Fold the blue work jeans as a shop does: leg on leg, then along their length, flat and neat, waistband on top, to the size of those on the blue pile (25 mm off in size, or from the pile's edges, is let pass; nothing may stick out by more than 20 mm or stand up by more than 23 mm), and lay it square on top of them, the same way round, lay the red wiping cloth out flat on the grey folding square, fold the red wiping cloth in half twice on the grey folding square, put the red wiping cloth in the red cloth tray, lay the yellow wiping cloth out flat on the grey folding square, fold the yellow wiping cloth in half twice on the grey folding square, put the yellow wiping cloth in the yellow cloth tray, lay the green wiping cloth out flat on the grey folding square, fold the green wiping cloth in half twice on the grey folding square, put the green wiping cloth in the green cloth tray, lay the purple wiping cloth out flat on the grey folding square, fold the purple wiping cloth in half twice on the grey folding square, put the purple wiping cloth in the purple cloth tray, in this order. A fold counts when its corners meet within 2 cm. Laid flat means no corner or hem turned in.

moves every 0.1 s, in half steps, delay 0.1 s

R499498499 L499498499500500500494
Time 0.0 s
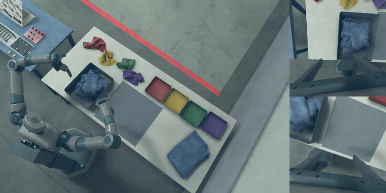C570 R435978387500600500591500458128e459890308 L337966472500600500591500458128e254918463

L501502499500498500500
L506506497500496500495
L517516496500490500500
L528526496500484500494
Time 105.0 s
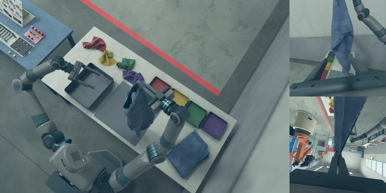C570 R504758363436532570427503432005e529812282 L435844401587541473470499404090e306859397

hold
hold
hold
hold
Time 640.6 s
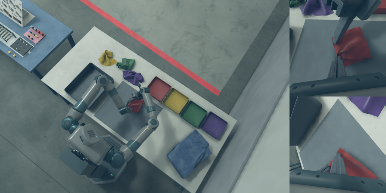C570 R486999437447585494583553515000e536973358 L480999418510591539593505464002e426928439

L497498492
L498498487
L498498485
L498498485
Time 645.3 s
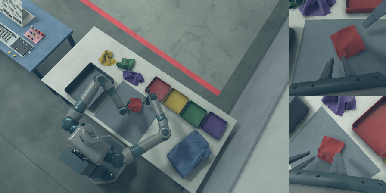C570 R518999425472595514596527510000e559953334 L479999412510594532591505459033e423921440

L475460507481528509500
L478470507485524508500e448478518
L486480503
hold
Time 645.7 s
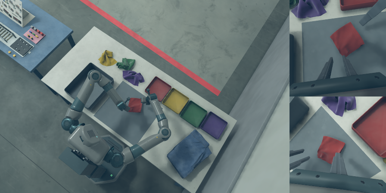C570 R518999425472595514596526510000e559953334 L475999413509597521584504445040e413916444

hold
hold
hold
hold
hold
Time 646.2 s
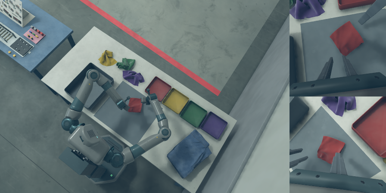C570 R518999425472595514596527510000e559953334 L474999413509598519582504442040e411914444

R500498494503498500514
R504500490508498500510
R509504484515494498500
R513506477522492496505
R518508468531490493500
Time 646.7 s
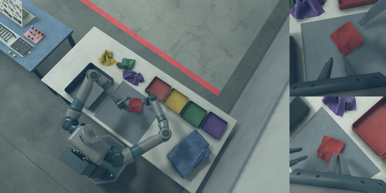C570 R518999424472595516596526512010e560953331 L474999413509598519582504442040e411914444

R518510462536488493504
R518512457541486491500
R515512454543484491505
R512512454546482491500e532530385
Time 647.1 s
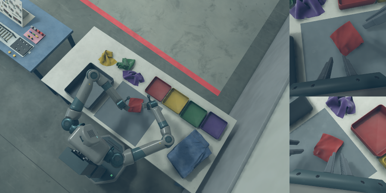C570 R522999419475592531596519521019e566956318 L474999413509598519582504442040e411914444

R509512454546482491505
R505512459543484491500
R498512463541486494500 L497498500
R491514468537488498500
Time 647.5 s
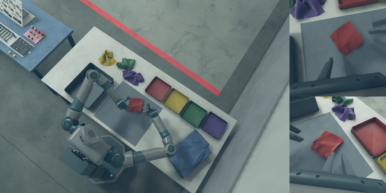C570 R524999412476583550594507533029e570961300 L474999413509598519582504442040e411915444

R483516471534490504500
R477520471532492510500
R475522469532492513500
R472526466530494514500
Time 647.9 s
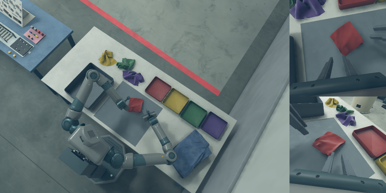C570 R522999407472572564592500539029e571967287 L474999413509598519582504442040e411915444

R472526466530494514500
R472526469528494514500
R476524473525494512500
R482520478519496509500
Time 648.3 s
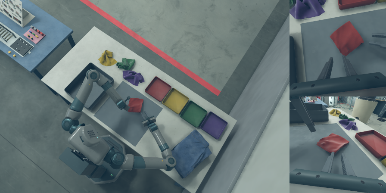C570 R518999403465559573590501543029e569973276 L474999413509598519582504442040e411915444

R485514484514498505500
R490508491
hold
R494500497501500501500
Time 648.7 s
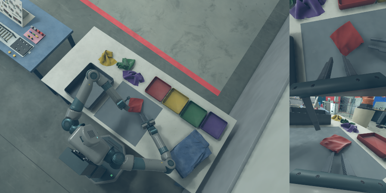C570 R516999400462550577590500544029e568976272 L474999413509598519582504442040e411915444

hold
R496498499
hold
hold
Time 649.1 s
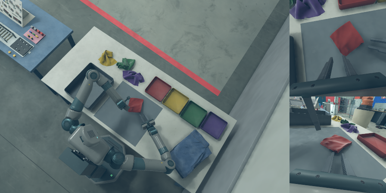C570 R516999399461550578590500544029e568976272 L474999413509598519582504442040e411915444

hold
hold
R494498500
hold
hold
R494498500
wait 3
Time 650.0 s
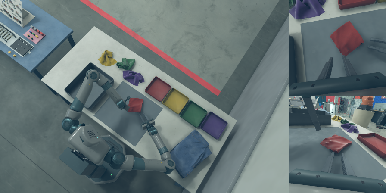C570 R516999400461550578590500544029e568977272 L474999413509598519582504442040e411915444

R497496500499500501505 L500500503499504499494
R499494499494500503504 L503500506499508499488
R500494500490498508500e511460526 L509502511498514496500
R501492501485498511500e514448535 L516502515498522493495
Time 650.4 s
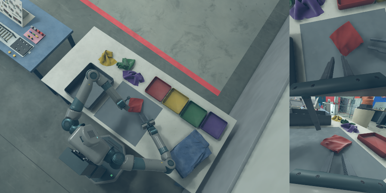C570 R516999400461550577590502544033e569976272 L475999414509598519580504441028e410915445

R504490501481500515500 L522504520497530492500
R507488501477500517500e510462531 L527504524498536490494
R507486501471500520500 L532504527497542489500
R507484501468498523504 L537506525497546486494e470520518
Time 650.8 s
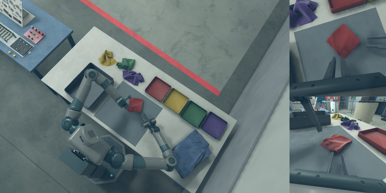C570 R517999400456554572589514544033e570969276 L478999417516598515570500429017e407917447

R507482501467498527500 L539506528497548486500
R507484501466498528500 L539508528497550486497
R506486500466498528500 L539508528497550486500
R504486501464498527503 L539508525497548486494
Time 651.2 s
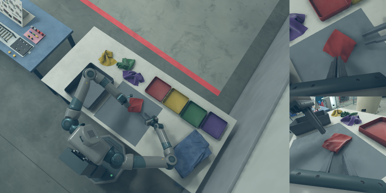C570 R519999400448559561585533540037e571967280 L485999421525596508549494413006e402920449

R503488503466498526500 L536508522497544486500
R502490504466500523500 L535508521499540486500
R499496507465502517500 L536508517502538483500
R499500510462504514500e497482565 L537508512506534481500e493530507
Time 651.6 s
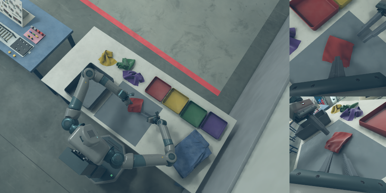C570 R520999400439562550579552533040e571968285 L491999425533594499526490404000e399925452

R494506516458504510500 L541512508509532478500
R490506520455506511500 L547516505510532477500
R483510525452506511500 L550520502510532477500
R481510526452508511500 L551520501510532477500
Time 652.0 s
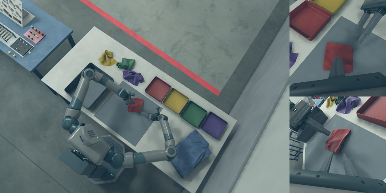C570 R519999403435567537575563518040e570965296 L498999426542590496508492401000e398929453

R480510525454506509500 L548520498509530478500
R480508525457506509500 L547522496509528478500e517538499
R480506522461506507500 L544522497509524481500
R481506521468504506500 L538522497506520484500
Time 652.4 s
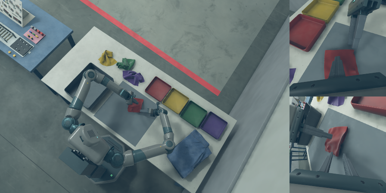C570 R516999407432570522572570499040e567963310 L506999426551585492491497400000e400935453

R485504513475504504500 L528520499505514488500
R489502509483502504500 L520520499502510491500
R493500505 L511520499
L504524498
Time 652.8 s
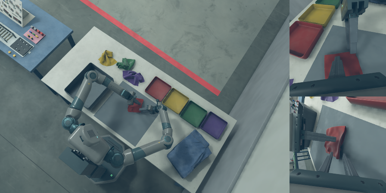C570 R514999409430571514569571488040e564963319 L511999426556582490483500402000e402940453

R497498500499500499500 L503524497
L501522499
L501518499
L499512499
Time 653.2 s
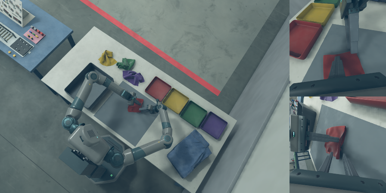C570 R514999410431571513570571487040e564963320 L512999426556582490482500402000e403943452

L497508497
hold
hold
hold
hold
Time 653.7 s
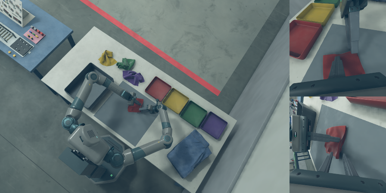C570 R514999410431571513570571487040e564963321 L512999426557582490482500402000e403944452

hold
R501500499
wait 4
R493500499
R486500501e498498509
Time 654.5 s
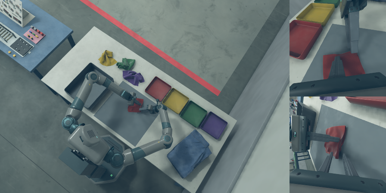C570 R515999409431571513570571487040e564963320 L512999426557582490482500402000e403944453

R479502500
R473502503
R470504503
R468502503
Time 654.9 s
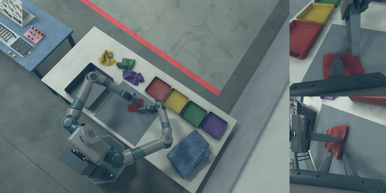C570 R512999410431571513570571487040e564962321 L512999426557582490482500402000e403945453

R469500504
R469498504
R469498504
R472498504
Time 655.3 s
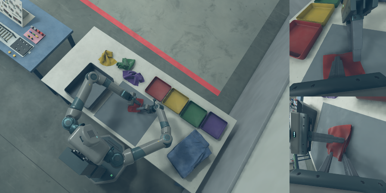C570 R507999410431571513570570487040e563963322 L512999426557582490482500402000e403945453

R480500504
R487502502
R493504502
R496506499
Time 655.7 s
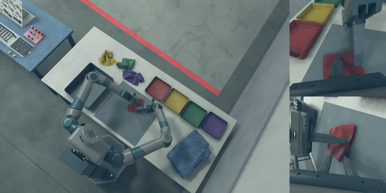C570 R504999411431571513570571487040e563963323 L512999426557582490482500402000e403945453

R497506500
R499504499
R500504494
R498504490e500498500
R499504483
R500504476
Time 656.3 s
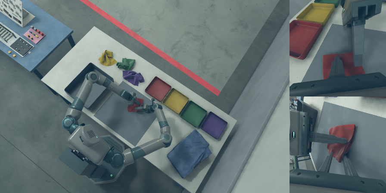C570 R504999411431571513570571487040e563963323 L512999426557582490482500402000e403945453

R502504472
R503504470
R503504470
R503504473
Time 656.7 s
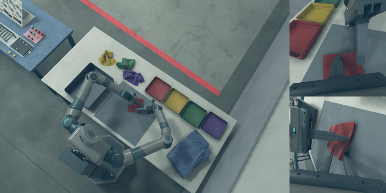C570 R504999408431571514570571488040e564962321 L512999426557581490482500402000e403945453

R502504477
R501504482
hold
hold
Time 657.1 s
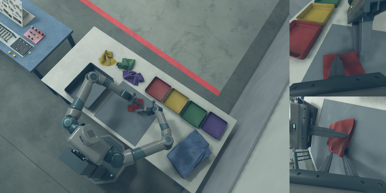C570 R505999406431571514570571488040e565962318 L512999426557581490482500402000e403945453

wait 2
R501500493
R502498491
R505496494
R510494495
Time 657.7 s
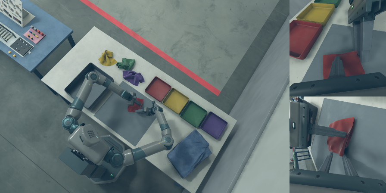C570 R505999405431571513570571487040e565962317 L512999426557581490482500402000e403945453

R517492499
R525492499
R532492497
R535494497
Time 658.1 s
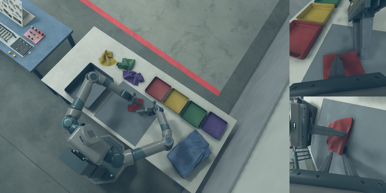C570 R507999404431571513570571487040e565962317 L512999426557582490482500402000e403944453

R532494497
R525496499
R515498498
hold
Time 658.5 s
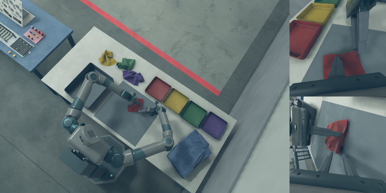C570 R513999404431571513570571487040e566962315 L512999426557582490482500402000e403944453

hold
hold
hold
L493494499
L490482499
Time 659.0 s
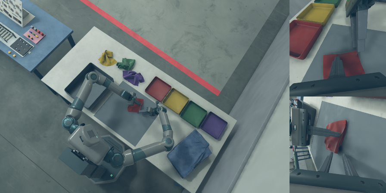C570 R514999404431571513570571487040e566962315 L512999426557582490482500402000e403944453

L484464499
L480452498e483460504
R499494499500500497500 L466452496
R501492501500500494500 L454460494501500501500
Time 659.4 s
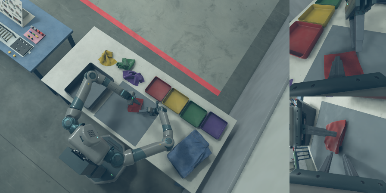C570 R514999404431571513570571487040e566962315 L510999426557582490482500402000e401941453

R506490505498500490500 L433468493500498503500
R508486510498500485500e497466521 L418472492499496504500
R512482511498500479500 L403474487497496506500
R513476512496500475500 L395478485497496506500
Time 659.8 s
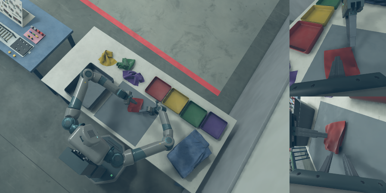C570 R515999405434575512573567486040e566959316 L500999426556583491483500401000e393937455

R517478511494500471500 L393478484497496506500
R519478512494500468500 L399482483497496506500
R520484513494500468500 L416486485e438482503
R519488512494500468500 L434492489499498504500
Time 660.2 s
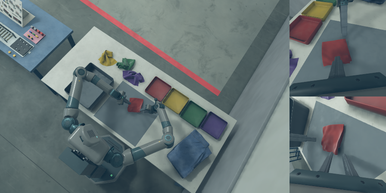C570 R518999407447584510583554485040e565951320 L484999424553584491486498401000e379934457

R516494515494500468500 L459494492
R509498519494500465500e473446554
R497502527493500461500 L490498496
R487504535492500458500
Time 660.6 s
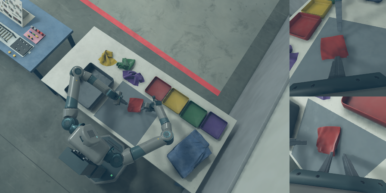C570 R520999409462592507591539483040e563943325 L478999423552585491487498401000e373932457

R478504542494500456500
R474504544494500459505
R474506541496500463500
R476506535496500469497
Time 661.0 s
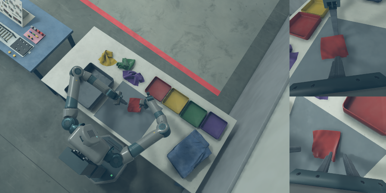C570 R517999416483599503597517482045e555934339 L477999423552585491487498401000e373932457

R481508524498500479500
R488514513
R494522503
R497530500e491520516
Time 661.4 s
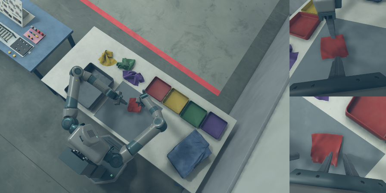C570 R515999420495600501598505482042e548931348 L477999423552585491486498401000e373932457

R499534499
R497534497
R497530497
R498524496
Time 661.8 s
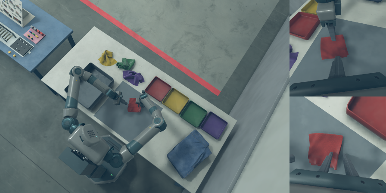C570 R514999420495600501598505482042e547933350 L477999423552585491486498401000e373932457

R500518497
R501514499500500500503
R500508500500500500503
R499506499500500500487
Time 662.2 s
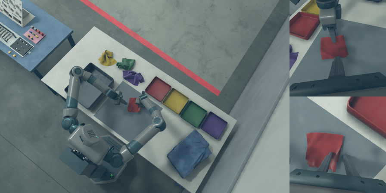C570 R514999420495600501598505482045e547936350 L477999423552585491486498401000e373932457

R496502499
R494502497500500500492
R490502499
R489502501500500500490
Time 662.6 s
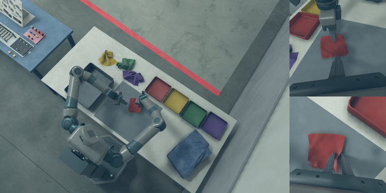C570 R514999420495600501598505482025e546936351 L477999423552585491486498401000e373932457

R486502501
R484502499500500500494
R483500501
R484500499500500500495
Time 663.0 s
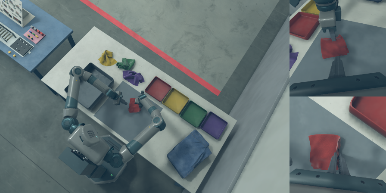C570 R512999421495600501598505482008e546936352 L477999423552585491486498401000e373932457

R484500499
hold
R491500498
hold
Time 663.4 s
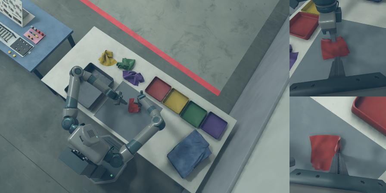C570 R510999421495600501598505482003e545936353 L477999423552585491486498401000e373932457

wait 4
L500498497
L501496496
hold
hold
hold
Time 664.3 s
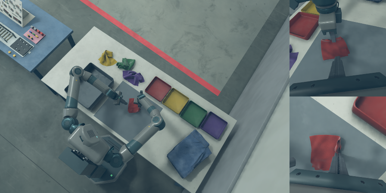C570 R510999421495600501598505482003e545936353 L477999423552585491486498401000e373932457

hold
L501500496
L504502493
L506506487
L511508483500500497500
L513512477501500496500
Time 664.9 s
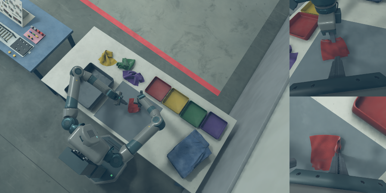C570 R510999421495600501598505482003e545936353 L478999422552585491487498401000e374933457

L517514472
L518516468501498496500
L521516465503498494500
L521518465
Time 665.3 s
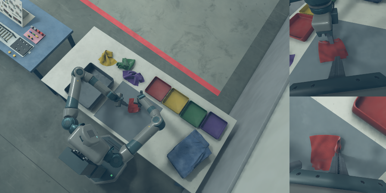C570 R510999421495600501598505482003e545936353 L480999418554584491487498401000e376937458

L520518467503500494500
L518518471
L516520474
L513522480
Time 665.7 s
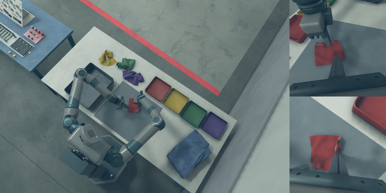C570 R510999421495600501598505482003e545936353 L483999414556583493487500401000e379944458

R499500499 L511522485
R496494499502500504500 L508526488
R494490500502500507500 L505528491
R493482499502500510500 L504530493
